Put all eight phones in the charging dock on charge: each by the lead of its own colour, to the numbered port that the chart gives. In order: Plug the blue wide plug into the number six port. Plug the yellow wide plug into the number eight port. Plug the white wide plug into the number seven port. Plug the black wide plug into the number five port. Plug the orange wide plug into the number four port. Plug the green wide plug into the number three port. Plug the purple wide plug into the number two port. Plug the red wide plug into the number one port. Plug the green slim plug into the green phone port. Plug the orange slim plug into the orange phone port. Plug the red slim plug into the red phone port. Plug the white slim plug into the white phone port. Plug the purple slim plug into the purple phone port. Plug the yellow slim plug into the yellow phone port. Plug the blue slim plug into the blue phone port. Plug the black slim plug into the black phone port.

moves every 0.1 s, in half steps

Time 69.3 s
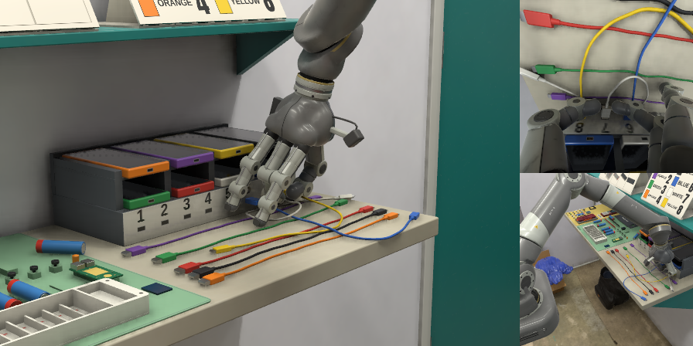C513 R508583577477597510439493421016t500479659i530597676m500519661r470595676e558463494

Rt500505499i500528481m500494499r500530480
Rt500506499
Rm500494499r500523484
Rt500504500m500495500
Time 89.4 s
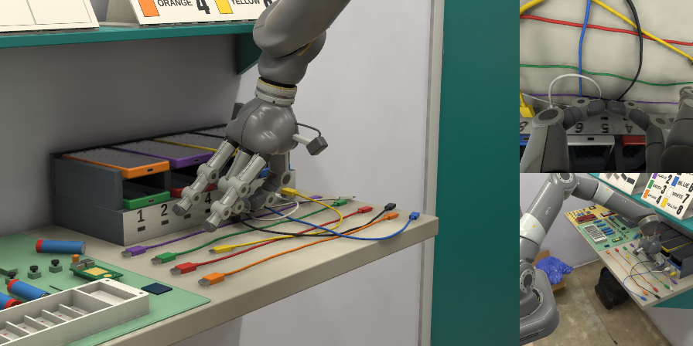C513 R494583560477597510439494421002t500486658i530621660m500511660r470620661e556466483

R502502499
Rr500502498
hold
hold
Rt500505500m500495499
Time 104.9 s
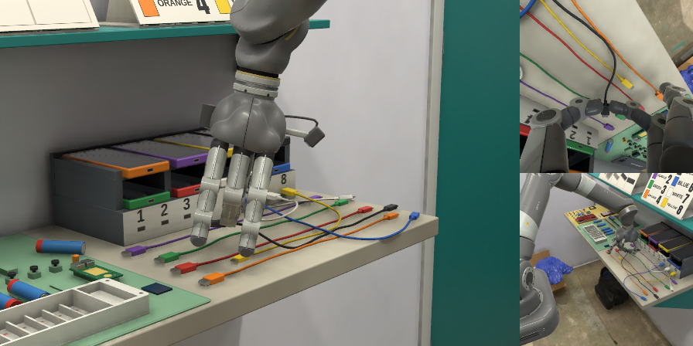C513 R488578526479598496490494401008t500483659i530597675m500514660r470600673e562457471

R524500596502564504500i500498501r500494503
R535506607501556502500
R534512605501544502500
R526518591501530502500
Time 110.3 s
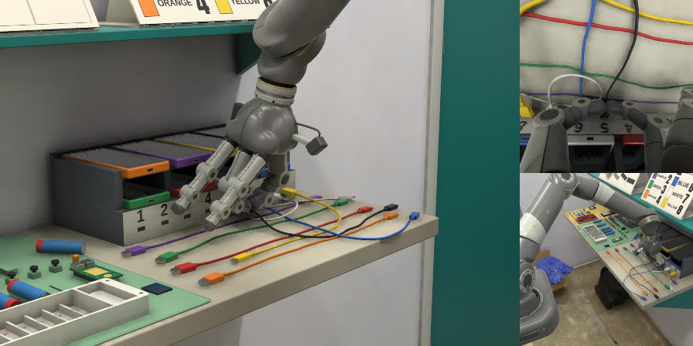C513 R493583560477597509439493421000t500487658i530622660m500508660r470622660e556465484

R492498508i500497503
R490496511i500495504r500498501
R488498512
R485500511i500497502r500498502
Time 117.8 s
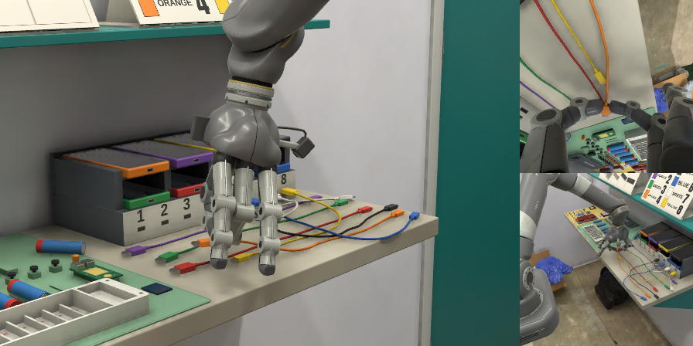C513 R485579510479597488527494404008t500483659i530601674m500514660r470599674e564455468

R495488570499576498500i500495502r500496502
R500490576500576500500
R509496592500574500500
R517504606499570498500i500498501r500498501
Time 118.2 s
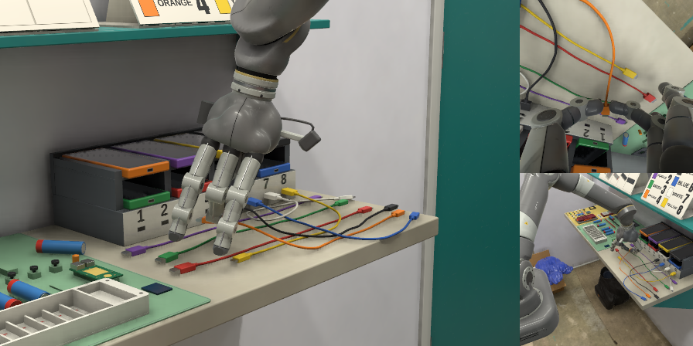C513 R486578526476597500476494403008t500483659i530596675m500514660r470596675e562457469

R518512614500558500500
R517516606500542500500
R511518576500524500500
R501518548500510500500
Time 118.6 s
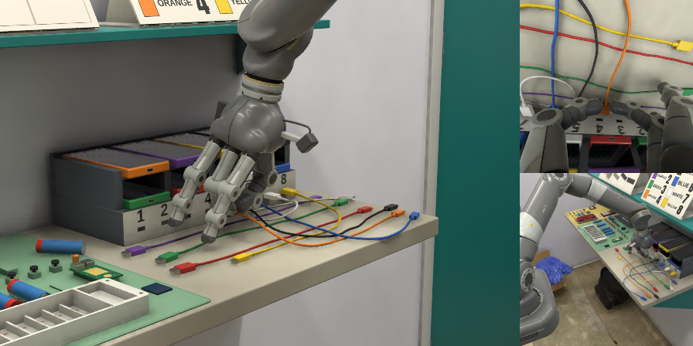C513 R489581548478597507445493417008t500483659i530595676m500514660r470594676e557464477

R497512523
R499504507
hold
R500498500
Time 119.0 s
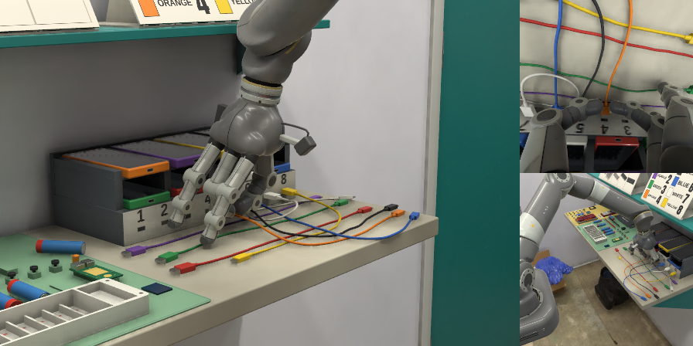C513 R488583551478597507444493418008t500483659i530595676m500514660r470594676e556465479

hold
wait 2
R497498503502502499500
R492498508504502498500
R492498506
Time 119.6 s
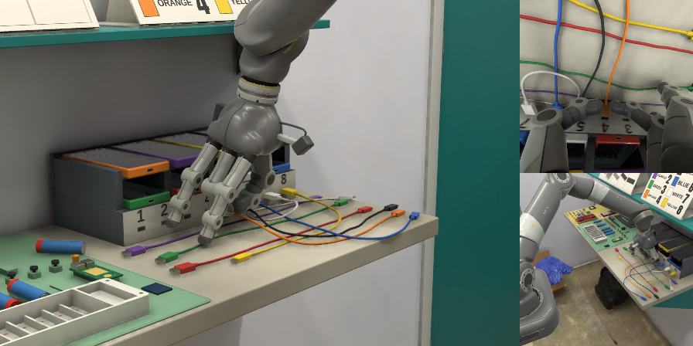C513 R487582552479597509443495418008t500483659i530595676m500514660r470594676e556466479

R493500505
R496500506501500497500
R496500506
R493500505502500499500
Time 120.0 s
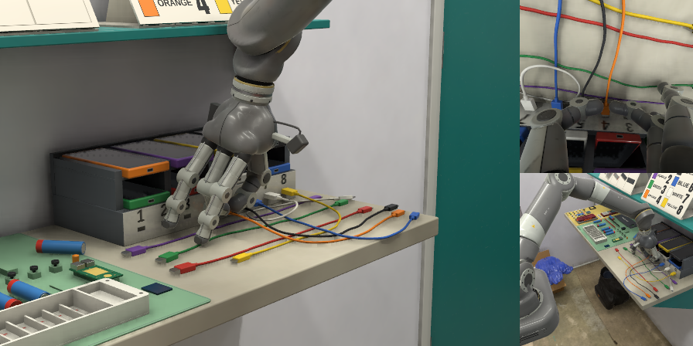C513 R486582553480598509443496418008t500483659i530595676m500514660r470594676e555468480

R494500507504500498500
R492500508
R491500508
hold
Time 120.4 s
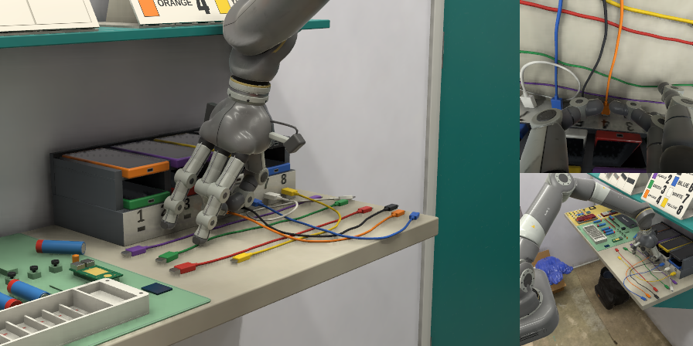C513 R486582554481598510444498417008t500483659i530596676m500514660r470594676e555469480

hold
hold
R499500503t500512492i500502499m500480488r500503499
R502500499t500506496i500513493m500489494r500514493
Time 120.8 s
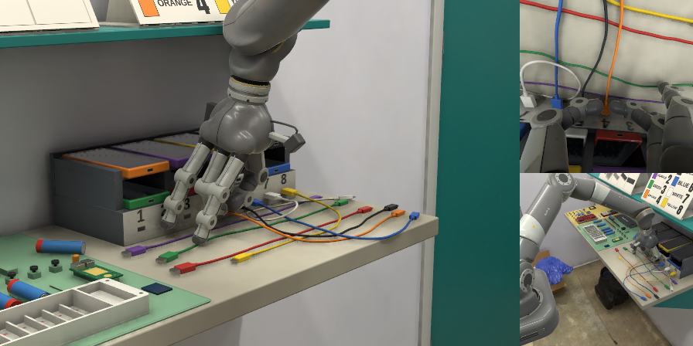C513 R486582554481598510444498417008t500483659i530596676m500514660r470595676e555469479

R504500498t500499498i500521487m500499498r500521487
R504500498500502500500t500497499i500526483m500503499r500523484
R505500496499504503500t500497500i500518487m500504500r500517487
R506500493498506505500t500497500r500511492
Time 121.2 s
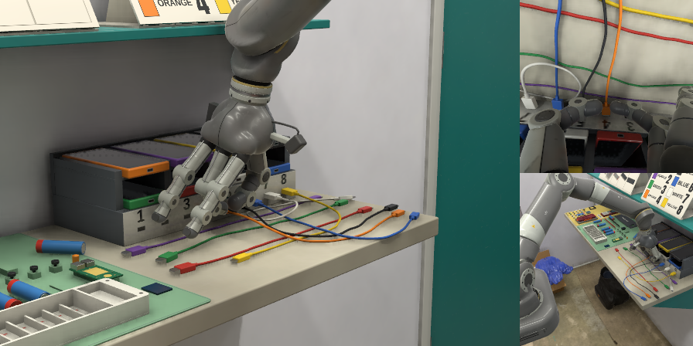C513 R486582554480597511442497418012t500481658i530623659m500516660r470620661e555468479

R503504492498506505500t500499500r500504497
R498508494498506505500r500501499
R498508496
hold
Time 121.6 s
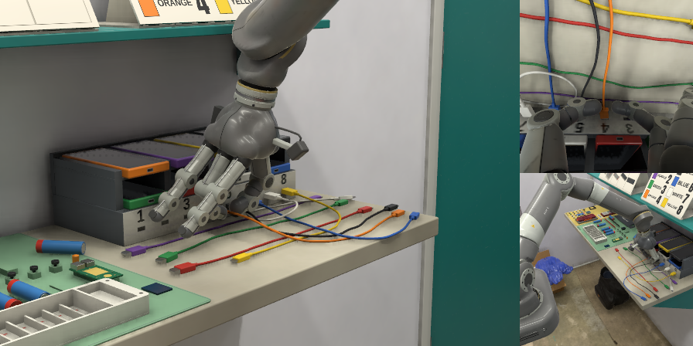C513 R486584552477597510439494421015t500480657i530625657m500518660r470620661e555467478

Rr500503497
Rr500503497
Rt500504500m500496500r500505495
Rt500505500m500495500
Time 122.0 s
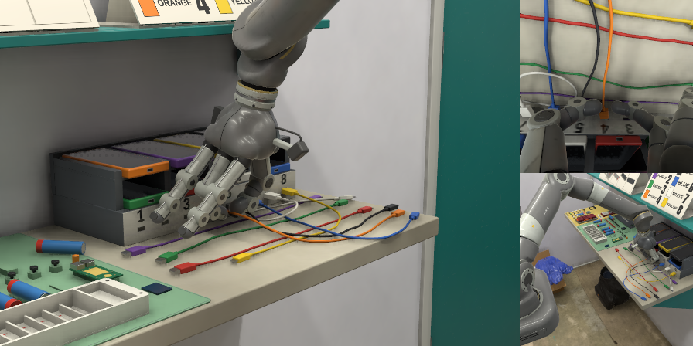C513 R486584552477597510439494421012t500482658i530625657m500516660r470618662e555467478

Rm500495500
Rt500504500m500495500
Rt500503500m500495500
Rt500503500m500495500
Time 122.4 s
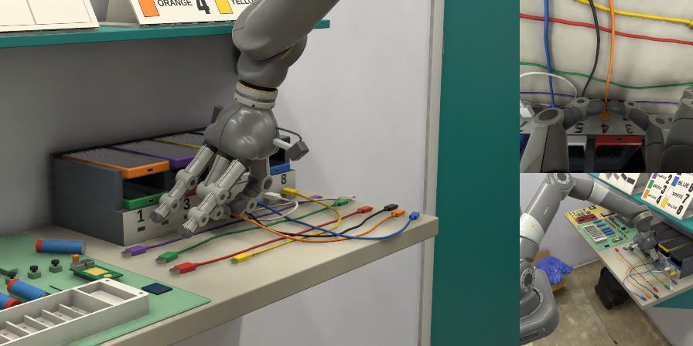C513 R486584552477597510439494421001t500486658i530625657m500510660r470619662e555467478

Rt500504500m500495500
Rt500499500m500494500
Rt500501499i500499500m500497498r500505495
Rt500502499i500497502m500497498r500503497
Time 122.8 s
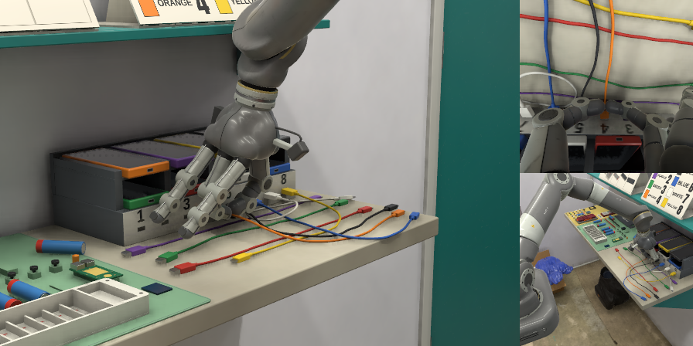C513 R486584552477597510439494421000t500485659i530624658m500508661r470619662e555467478

Ri500496503m500497498r500502498
R497500503i500495504r500502498
R494498507
R491496508i500496504
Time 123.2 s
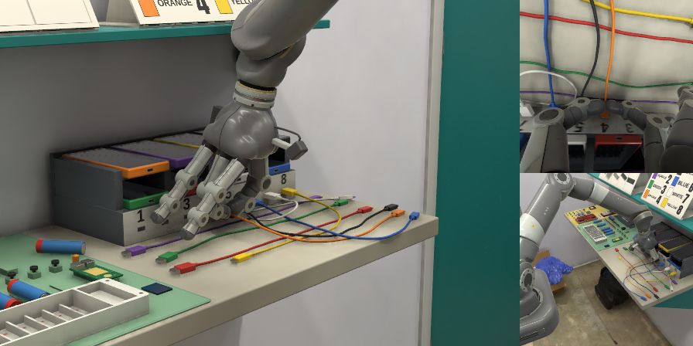C513 R486583552477597510439494421000t500486658i530618662m500508661r470616665e555468479

R490498511i500497503r500504497
R486498513499500503500
R486498513i500501499
R486498513i500501499
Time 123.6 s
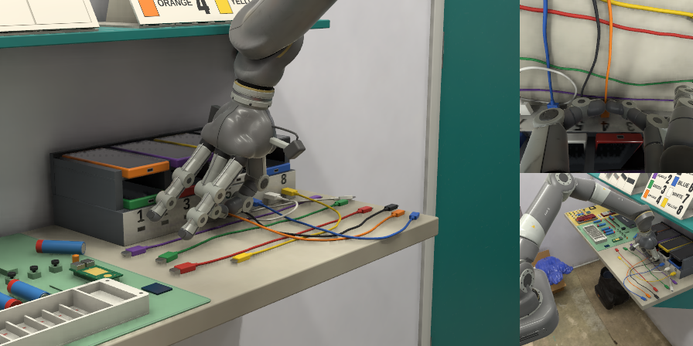C513 R485583553477597509440493421000t500486658i530617664m500508661r470619662e555468480

R484498513
Ri500499501
hold
R492496508
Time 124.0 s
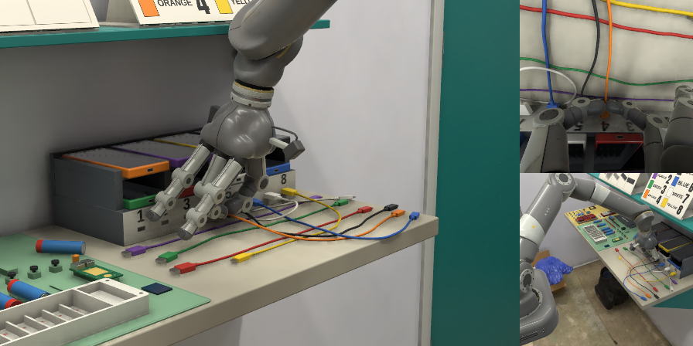C513 R485583553477597509439493421000t500486658i530617664m500508661r470619662e555469480

R497496503i500501499
R499498503
hold
Ri500499500
hold
Ri500498501
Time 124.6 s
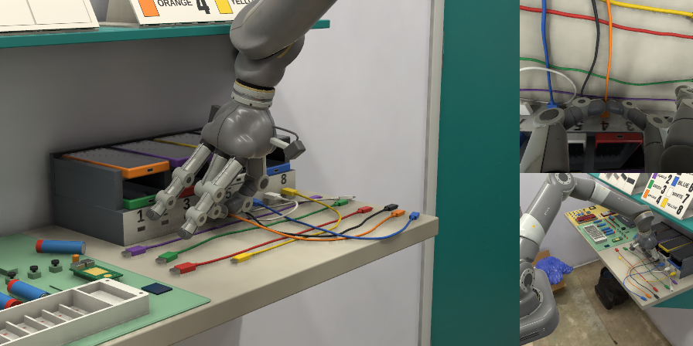C513 R485583553476597509439493421000t500487658i530616664m500508661r470619662e555468480

R499498503t500500499i500502499m500500498r500501499
R501498502t500496500i500506496m500505499r500504497
R504496498t500494500i500508494m500508499r500505496
R507494495t500494500m500508500
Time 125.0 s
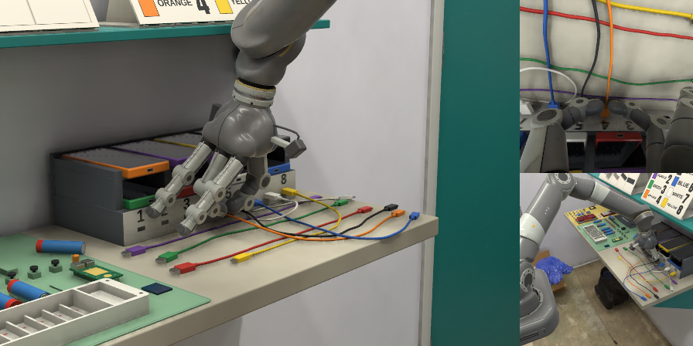C513 R485583553476597509439493421005t500484658i530622660m500513660r470622659e555467479

R517478484i500503497r500503497
R528460473500498500500
R525448457501482497500r500503497
R514452446501460497500i500503497e528458473
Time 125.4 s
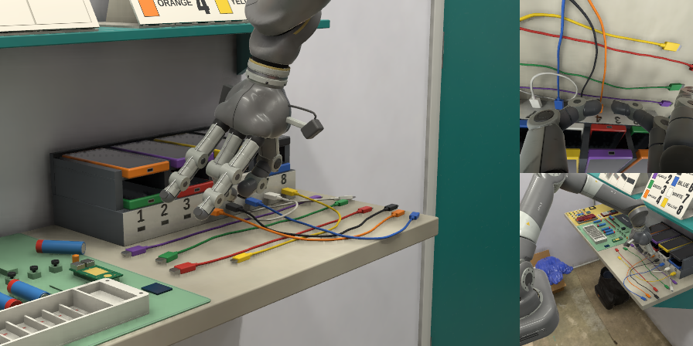C513 R490574545476597508448494415014t500480657i530622660m500518660r470622659e560459474

R490470446500440496500e517476493
R471486447502426495500
R462498451502422495500
R460502447503422497500
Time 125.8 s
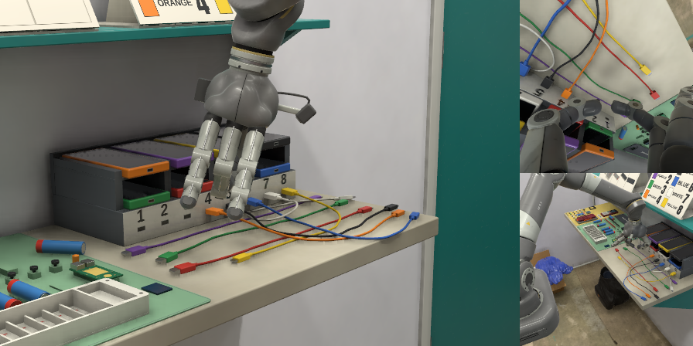C513 R484571533478597496502496400014t500480658i530622659m500518660r470622659e562456475

R459504446503424497500
R458508444501426497500
R460510447502430499500
R464512452502436499500
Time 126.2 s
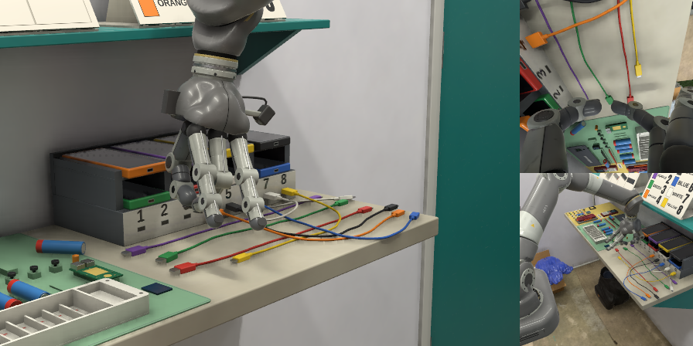C513 R475573521485598488555498417014t500480658i530622659m500518660r470622659e559461478

R473508462500452500500
R482506477501470502500
R491502489501484502500
R498500494
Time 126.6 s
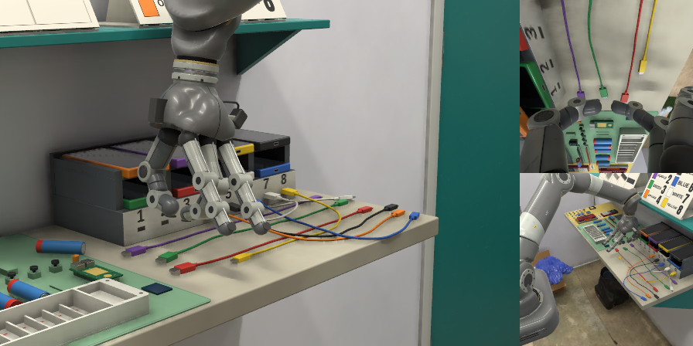C513 R472574516488598485572499430014t500480658i530622659m500518660r470622659e557465479

hold
hold
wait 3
R498514501t500499500m500501500
R497528503500498500500
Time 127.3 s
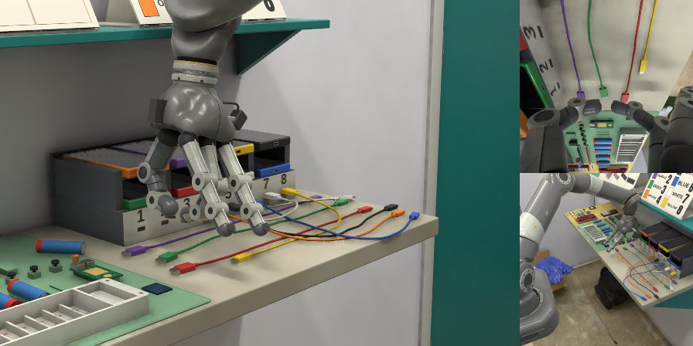C513 R472574516487598485571499430014t500480658i530622659m500518660r470622659e556466479

R495542504
R495546504500498500500
R497540503
R498528501500500500500
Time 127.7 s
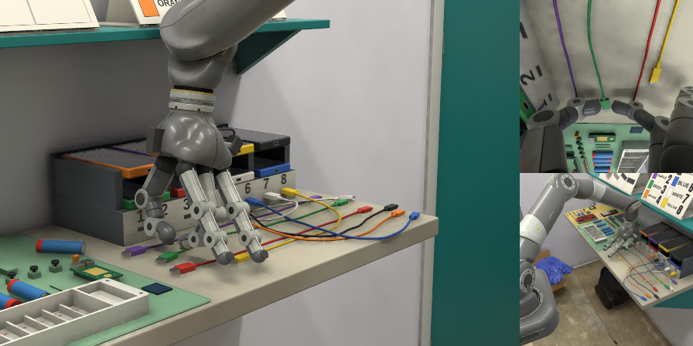C513 R470584517488598485573498431016t500479657i530622659m500519660r470622659e553472481

R500516500
R500508500
hold
Ri500502498
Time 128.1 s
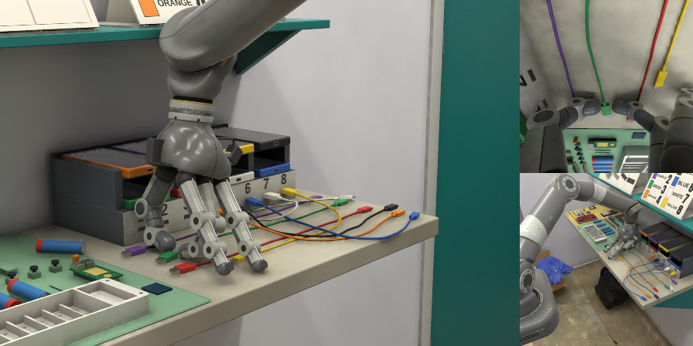C513 R471587517488598485572498431016t500479657i530622660m500519660r470622659e553473481

Ri500502498
R500500500i500503497
Rt500504501m500496500r500503497
Rt500505501m500495500
Rt500505500i500503497m500495500
Rt500504500m500495500r500503497
Rt500500498i500502498m500497498r500502498
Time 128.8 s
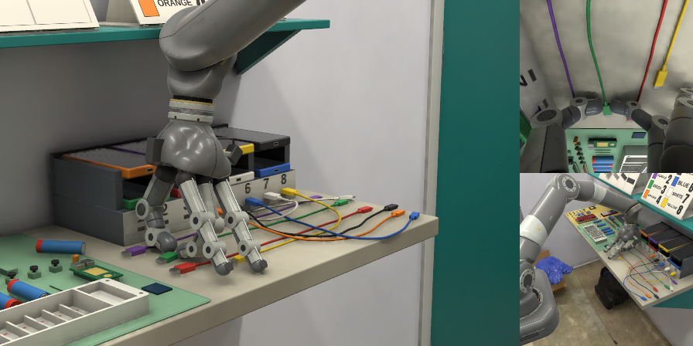C513 R470587517488598485572498431009t500483659i530622660m500515661r470622660e553473481

Rt500501498i500499501m500495497r500499501
Ri500496503m500496497r500497502
Rt500504498i500495504m500495498r500496503
Ri500494505m500496498r500496503
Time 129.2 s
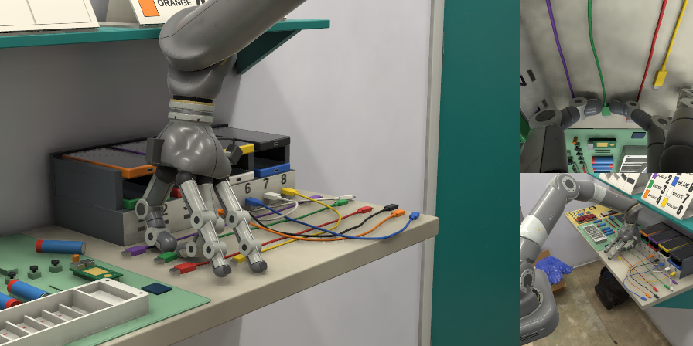C513 R471587517489598485572498431009t500482658i530621661m500514660r470617663e553473481

Ri500492506r500493505
hold
R500496500i500494504r500495504
R498488501i500493506r500496503
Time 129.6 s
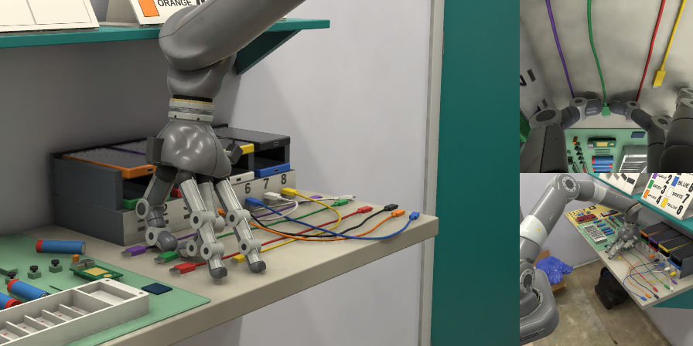C513 R471586517489598485572497431009t500482658i530617663m500514660r470611668e553473481

R498480501i500492506r500498501
R500474500i500493505r500502499
R500480500i500498501r500501499
Ri500499501r500499500
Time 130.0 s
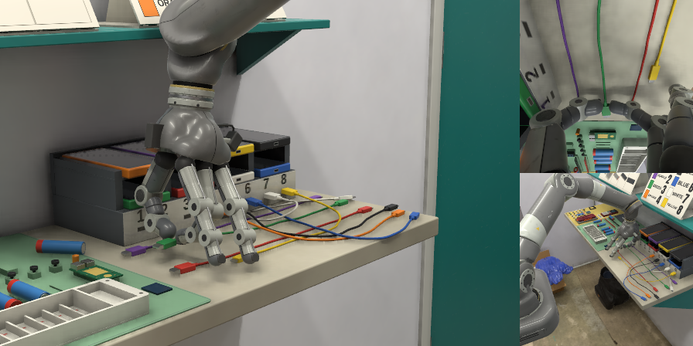C513 R470582517488598485572498431009t500482658i530609669m500514660r470611668e554471480

Ri500498501r500499500
Ri500499501r500497501
R503498501500502500500t500504498i500501499m500494497
R504498505500512500500t500508496i500501499m500488494
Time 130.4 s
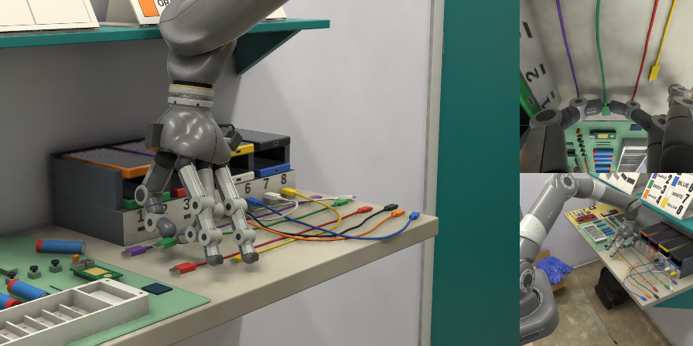C513 R470582517488598485572498431009t500482658i530609669m500514660r470607670e554470480

R507496510498524501500t500513493m500481489r500497502
R510490518498542501500t500514492i500496502m500479488r500494504
R513486525498556501500i500493504r500493504
R516486526498564501500i500492504m500479487r500492504
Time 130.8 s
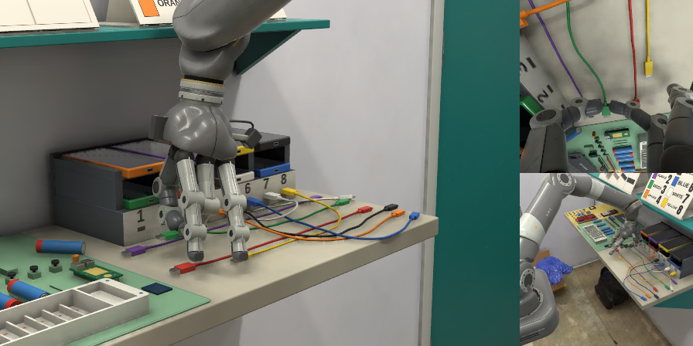C513 R472580521483598488547497412008t500483659i530606671m500514660r470602673e556467478

R516488528496568500500t500514491i500492504
R518488532496570500500i500493503r500496502
R519492533498570501500i500494503
R522498536498570501500
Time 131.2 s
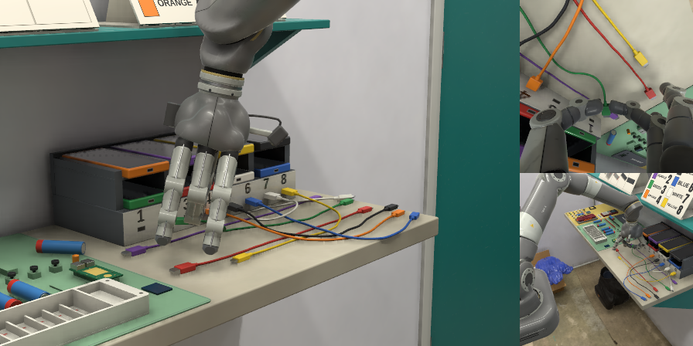C513 R476578528478598496495495400008t500483659i530597675m500514660r470596676e558464474

R525504539498568501500
R524512551498562501500
R518520553499554503500
R509522546501534502500
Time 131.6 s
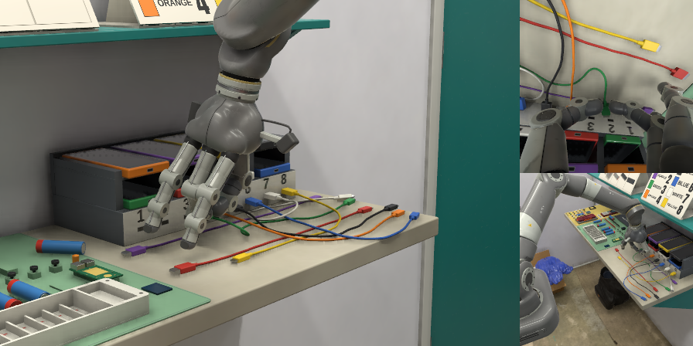C513 R481580539477597505448493415008t500483659i530595676m500514660r470595676e557466473

R502520534500512500500
R498512520500502500500
hold
hold
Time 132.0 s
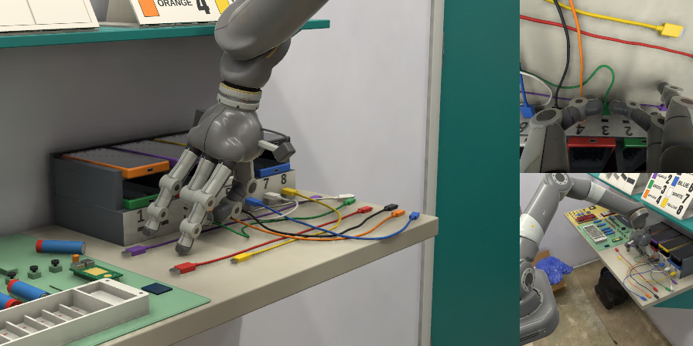C513 R481583544478597506444492418008t500483659i530595676m500514660r470595676e555468475

hold
R501500502
hold
hold
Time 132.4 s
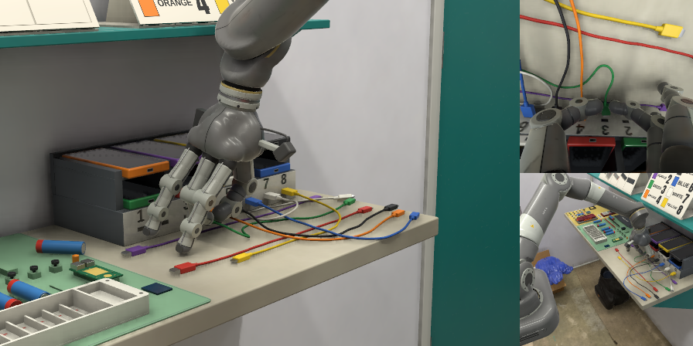C513 R481583543477597507444493418008t500483659i530595676m500514660r470595676e555468475

R499498503500506500500
R496498506498512501500
R494498507498508501500
R494498507
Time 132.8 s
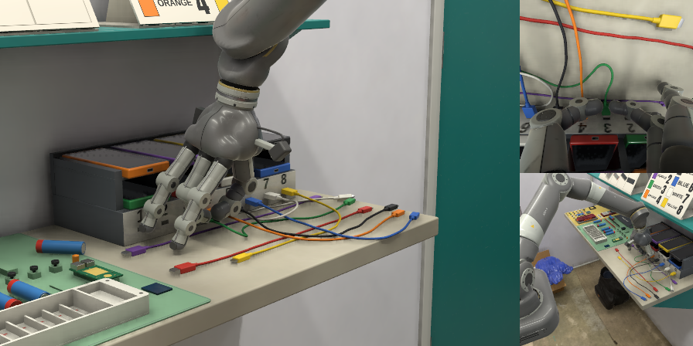C513 R480583545478597507439492421008t500483659i530595676m500514660r470595676e555469476

R493500505502500499500
R493500505504498498500
R494500507504494498500
R494500507504492498500
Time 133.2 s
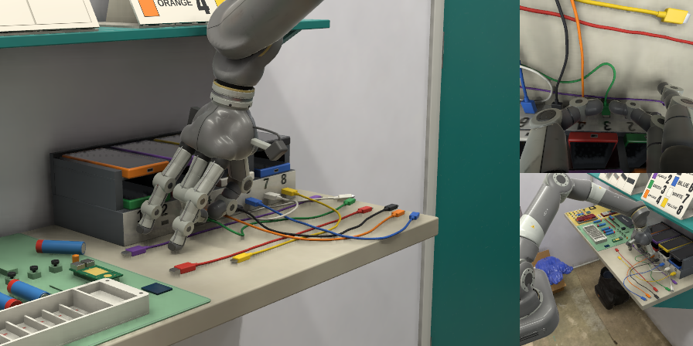C513 R479583545479597508442494419008t500483659i530595676m500514660r470595676e554471476

R494500507502494499500
R491500508500496500500
R492500508
hold
hold
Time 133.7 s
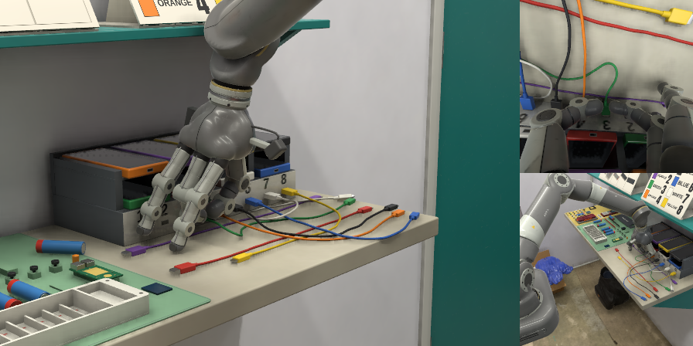C513 R478583546479597508444495417008t500483658i530595676m500514660r470595676e554471477

R492500508
hold
R492500508
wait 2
R497500503t500507496m500488494
R502500499t500499500m500499500
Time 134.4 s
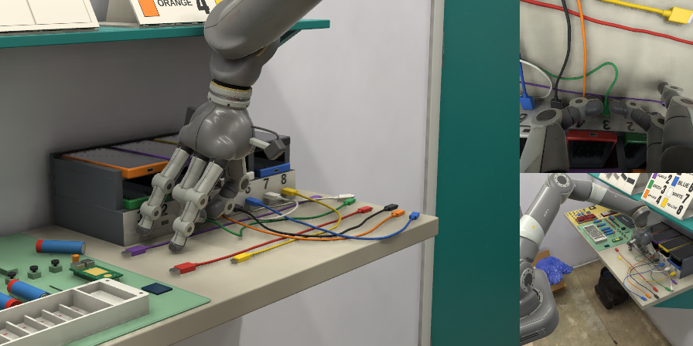C513 R478583546479597509444495417008t500483659i530595676m500514661r470595676e554471477

R502500499t500498500m500501500
R504500498t500497500m500503500
R507500495501504502500t500496500m500504500
R508500492499506503500
